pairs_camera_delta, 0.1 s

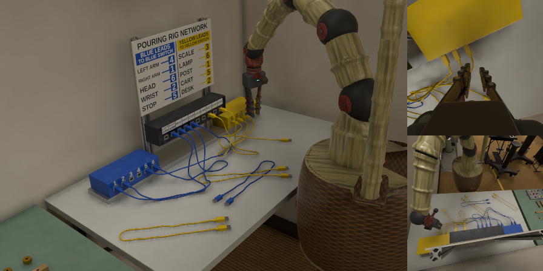R 224 -110 1924, 6 89 45, 88 -26 40, 24. Base. Camera 864, -6 -89 -44

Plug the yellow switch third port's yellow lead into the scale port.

position x=+11 y=+3 z=-11 rotation rx=+0.5 ry=+9.4 rz=+4.6 | base forward=+0 left=+0 turn_left=+0.0
